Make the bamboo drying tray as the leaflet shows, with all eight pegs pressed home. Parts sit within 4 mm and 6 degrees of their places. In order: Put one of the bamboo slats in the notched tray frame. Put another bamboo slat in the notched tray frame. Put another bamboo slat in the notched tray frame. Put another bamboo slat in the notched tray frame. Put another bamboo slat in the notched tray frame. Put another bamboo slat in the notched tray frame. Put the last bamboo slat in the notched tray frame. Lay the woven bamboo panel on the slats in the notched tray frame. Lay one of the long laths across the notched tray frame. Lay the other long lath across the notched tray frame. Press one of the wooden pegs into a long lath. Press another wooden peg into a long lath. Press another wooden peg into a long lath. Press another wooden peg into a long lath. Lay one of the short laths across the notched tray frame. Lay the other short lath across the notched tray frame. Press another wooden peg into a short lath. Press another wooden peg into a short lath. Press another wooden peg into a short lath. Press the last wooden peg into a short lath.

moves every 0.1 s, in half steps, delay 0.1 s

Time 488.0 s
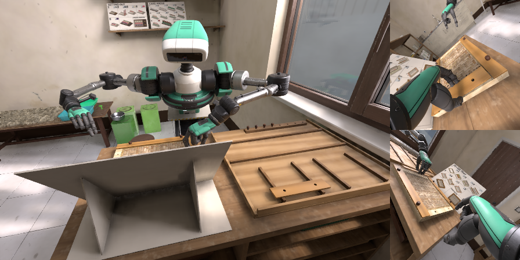C530 R381597412535588467563452439051t515502624i515591625m506544574r491540566l479540559e359568523 L490612401482598493597519517033t515478624i524430625m506430625r490457556l478459551e591565454

L500504500497504499500t501481495i499509498
L500510500497508499500
L500512500497506499500
L500510500t501482496i499508498m500509497
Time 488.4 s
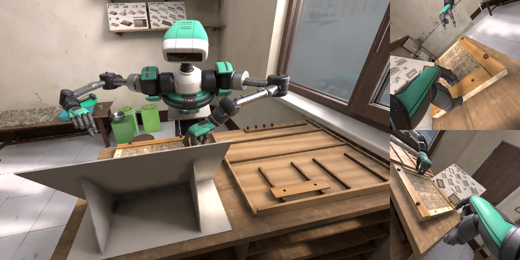C530 R381597412535588467563452439051t515502624i515591625m506544574r491540566l479540559e359568523 L490614401482598493597519513033t515478624i524430625m506430625r490457556l478459551e591566454

L498506505
L497504508
L498504505503500501500
L501506502505500502500
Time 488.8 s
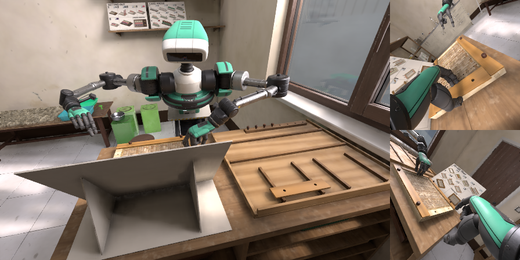C530 R381597412535588467563452439051t515502624i515591625m506544574r491540566l479540559e359568523 L490615401482598492597519513033t515478624i524430625m507430625r490457556l478458551e591567454

L502504499505500502500
L499502498504500500500
hold
L500500500
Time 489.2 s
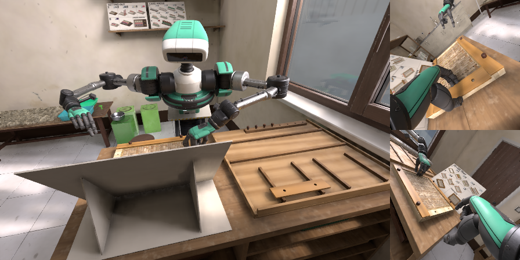C530 R381597412535588467563452439051t515502624i515591625m506544574r491540566l479540559e359568523 L490616401481598496597519513033t515478624i524430625m507430625r490457556l478458551e590568453

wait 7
Lt501491498i499504499m499505498
Lt501500500i500501500m500501500
Lt500501500i500499500m500499500
Lt500501500i500498500m500498500
Lt500501500i500498500m500498500
Lt500502500i500497500m500497500
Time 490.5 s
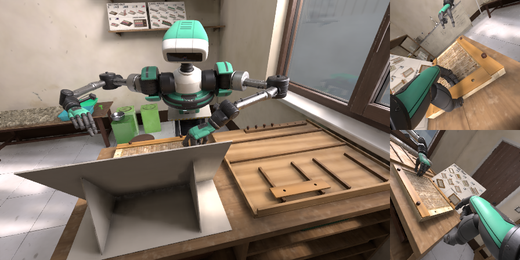C530 R381597412535588467563452439051t515502624i515591625m506544574r491540566l479540559e359568523 L490616401481598496597519513037t515480624i524428625m507429626r490457556l478458551e590568453

L501500502t500503500i500497500
Lt500502500m500497500r500501502l500501503
L500500500r500502506
Lr500502504l501502504
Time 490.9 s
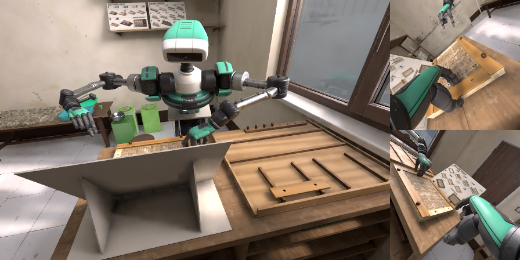C530 R381597412535588467563452439051t515502624i515591625m506544574r491540566l479540559e359568523 L490616402481598496597519513042t515483624i524425625m507426626r490457556l478459552e590568453

Lr500502506l501501504
Lr500501505l500501504
L500496500t500499500l500500504
L501490502r500500502l500500502
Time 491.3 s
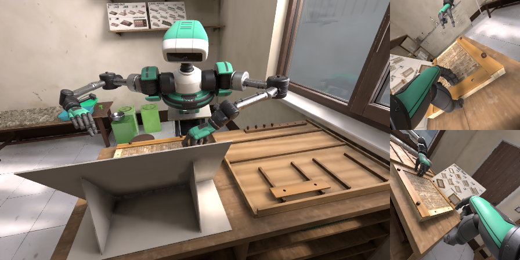C530 R381597412535588467563452439051t515502624i515591625m506544574r491540566l479540559e359568523 L490616401481598496597519513043t515483624i524425625m507424626r490460563l479461557e590568453

L501480502r500500501
L503470501r500500501
L502472499e497482499
L500486500
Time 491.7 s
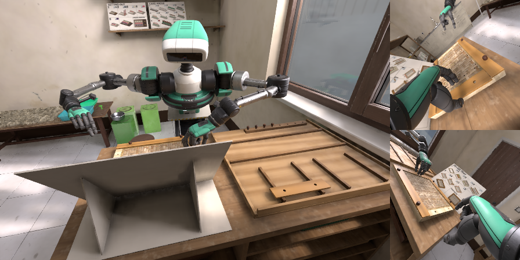C530 R381597412535588467563452439051t515502624i515591625m506544574r491540566l479540559e359568523 L490612402481598496597519513043t515482624i524425625m507424626r490460566l479461559e590567453

hold
hold
hold
L500484500
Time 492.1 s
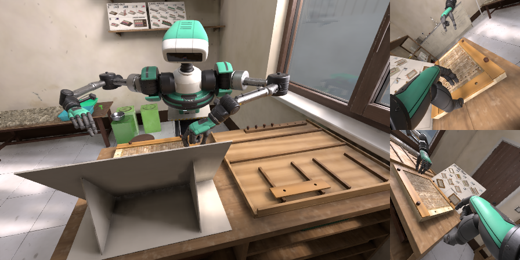C530 R381597412535588467563452439051t515502624i515591625m506544574r491540566l479540559e359568523 L490611402481598496597519513043t515482624i524425625m507424626r490460566l479461559e590565453

L499472498
L499472498
L500480500
L500486500
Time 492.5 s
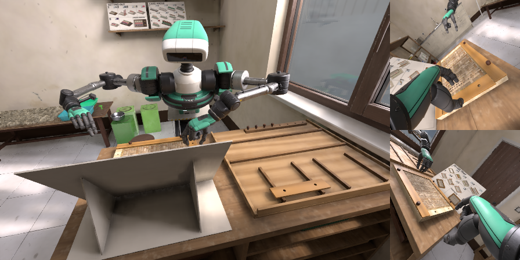C530 R381597412535588467563452439051t515502624i515591625m506544574r491540566l479540559e359568523 L490606401481598496597519513043t515482624i524425625m507424626r490460566l479461559e590564453

hold
hold
hold
B500496500
B502485500
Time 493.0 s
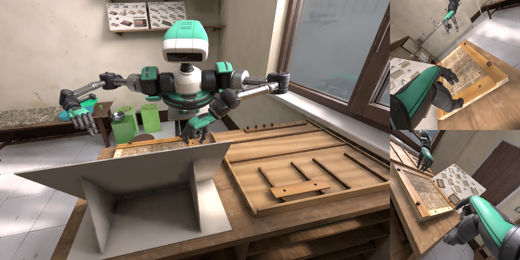C530 R381597412535588467563452439051t515502624i515591625m506544574r491540566l479540559e359568523 L490605401481598496597519513043t515482624i524425625m507424626r490460566l479461559e590563453

B504470500
B505458499
B505453499
B504455499
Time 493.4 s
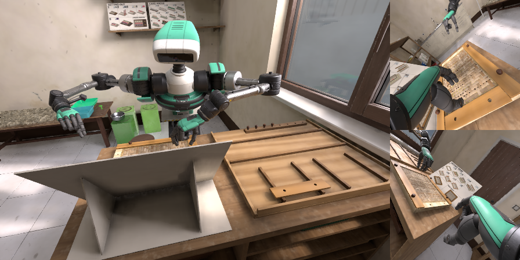C530 R367597410535588467563452439051t515502624i515591625m506544574r491540566l479540559e349568521 L476605398481598496597519513043t515482624i524425625m507424626r490460566l479461559e579563451

B503465500
B502481500
hold
hold
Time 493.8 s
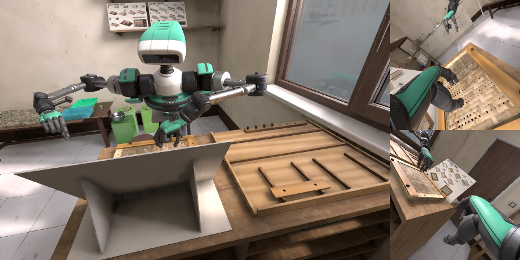C530 R354597408535587467563451439051t515502624i515591625m506544574r491540566l479540559e334568518 L463605396482598496597519513043t515482624i524425625m507424626r490460566l479461559e565563448

hold
hold
hold
hold
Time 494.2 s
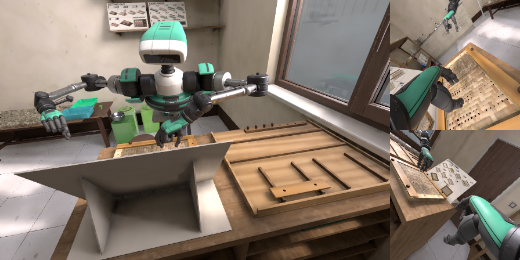C530 R355597408535588466563452439051t515502624i515591625m506544574r491540566l479540559e334568518 L464605396481598496597519513043t515482624i524425625m507424626r490460566l479461559e565563448

hold
R519498499500498500500 L508498499500494500500
R536500499 L516498498502486499500
R549500498500496500500 L529498497503476497500
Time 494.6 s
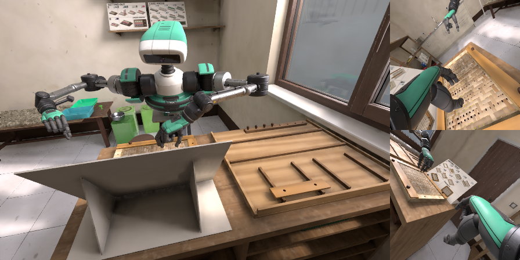C530 R358597408535588467563452440051t515502624i515591625m506544574r491540566l479540559e334568518 L465605396482598495597519516043t515482624i524425625m507424626r490460566l479461559e565563449

R551498497 L537500496505470496500
R542498498500496500500 L543500494504466494500
R528500500 L545500493504462494500
R515500500 L543498494505462496500
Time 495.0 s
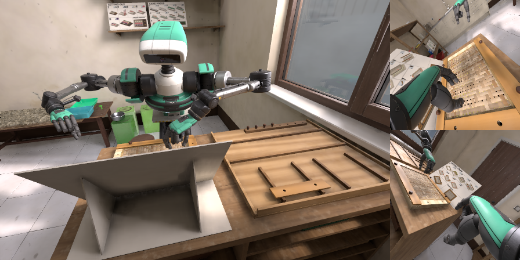C530 R367597407536588468565452441051t515502624i515591625m506544574r491540566l479540559e334567518 L473605395486599495591515538043t515482624i524425625m507424626r490460566l479461559e570561454

L543498494505462496500e519478531
L545498493504462494500e512480525
L545498493506462493500
L545498493506464493500
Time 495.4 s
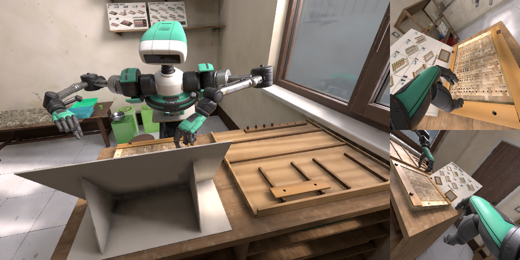C530 R368597407536588468565452441051t515502624i515591625m506544574r491540566l479540559e334567518 L483605394491599495577511562043t515482624i524425625m507424626r490460566l479461559e574557461

L545498493504464494500
L545498493504462494500
L546498491504462494500
L546498491504464494500
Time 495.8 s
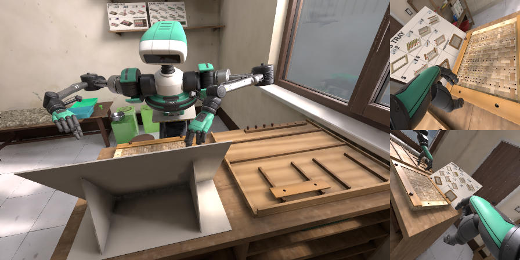C530 R368597407536588468565452441051t515502624i515591625m506544574r491540566l479540559e334567518 L493605392495600497558505582043t515482624i524425625m507424626r490460566l479461559e576556465

L548498490507464495500
L562498478505464496500e507494512
L580500462503466497500e506496515
L591500452501470497500
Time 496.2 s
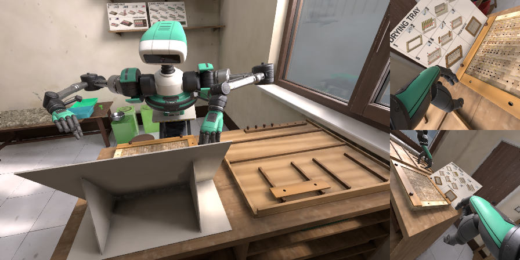C530 R368597407536588468565452441051t515502624i515591625m506544574r491540566l479540559e334567518 L505604388499600499535501594043t515482624i524425625m507424626r490460566l479461559e577556468

L594500444501476497500
L595498441501480497500
L597500441500480500500
L597500441498480501500
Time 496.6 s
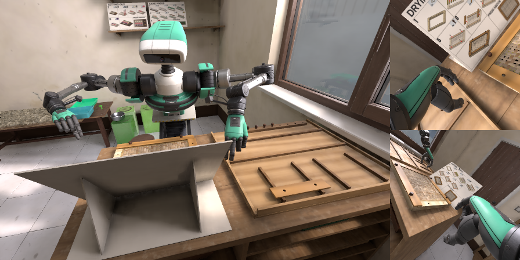C530 R368597407536588468565452441051t515502624i515591625m506544574r491540566l479540559e334567518 L525605377500600501518499598043t515482624i524425625m507424626r490460566l479461559e579557470

L597500441499480498500e496496491
L595498441499480498500e492492484
L595496441499480498500
L595498441499480498500
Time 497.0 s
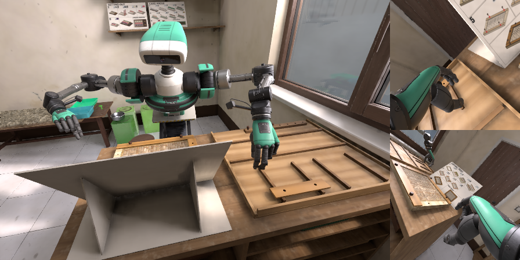C530 R368597407536588468565452441051t515502624i515591625m506544574r491540566l479540559e334568518 L545605364499600501503499600043t515482624i524425625m507424626r490460566l479461559e578557468

L596500443497480499500
L594500444497480499500
L587504447499482498500
L569514456499484498500e475502463
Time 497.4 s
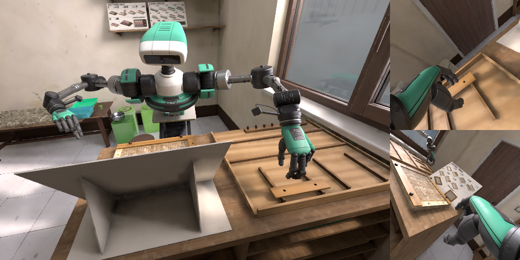C530 R368597407536588468565452441051t515502624i515591625m506544574r491540566l479540559e334568518 L566605352499600501489499599043t515482624i524425625m507424626r490460566l479461559e574558462

L550524468497488499500e480504471
L528526483
L509528494
L499518498
